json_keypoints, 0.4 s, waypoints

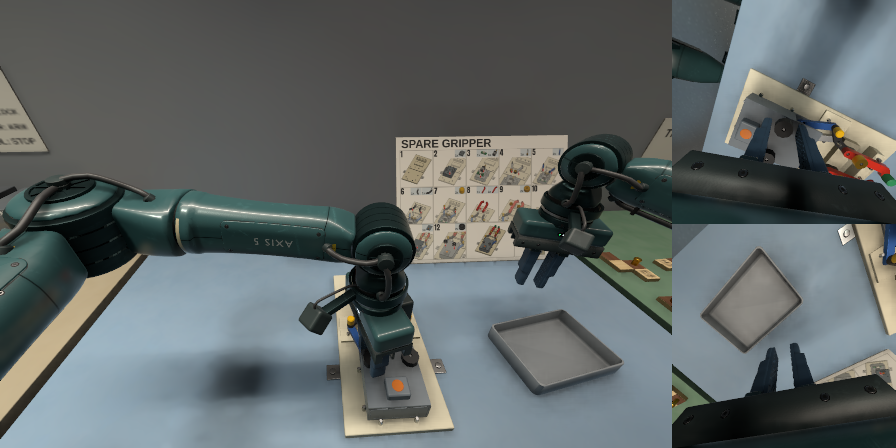R 443 -359 111, 0 0 -100, 32 95 0, 19. L 347 -70 66, -1 -2 -100, 97 23 -2, 34. Base. Camera 118 -5 444, 84 -5 -54, -6 -100 0
{"right": {"points": [442.1, -359.5, 230.6, 436.4, -377.4, 110.5, 448.9, -340.9, 110.7]}, "left": {"points": [348.0, -67.7, 185.6, 372.9, -63.7, 65.2, 320.2, -75.9, 66.1]}, "base": [0.0, 0.0, 0.000]}

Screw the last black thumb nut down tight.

{"right": {"points": [442.0, -359.6, 230.6, 436.3, -377.5, 110.5, 448.8, -341.0, 110.7]}, "left": {"points": [347.7, -48.9, 235.4, 371.2, -38.5, 115.1, 322.5, -62.0, 115.7]}}
